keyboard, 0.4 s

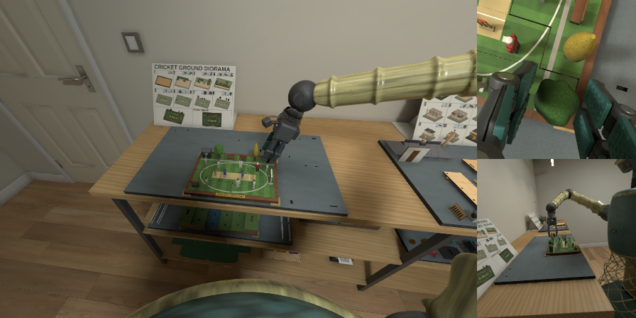R 116 436 519, -31 95 4, 12 0 99, 48. Base. Head -7 42. Camera 514, 0 67 74, 100 0 0

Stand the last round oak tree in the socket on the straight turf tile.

> d2 r36 s1 l2
